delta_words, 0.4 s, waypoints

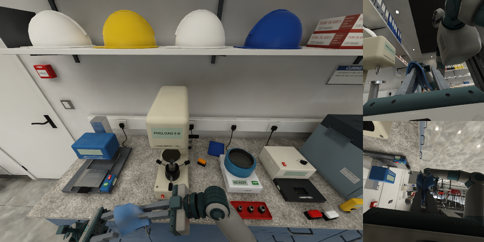R -135 508 173, -93 37 3, -3 0 -100, 12. L -215 518 145, 82 -57 -2, -3 0 -100, 50. Camera 1658, 0 56 83, 100 0 0

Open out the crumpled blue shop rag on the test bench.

R right 4 away 1 tipright 4 close 3 L left 1 up 1 away 1 tipaway 0
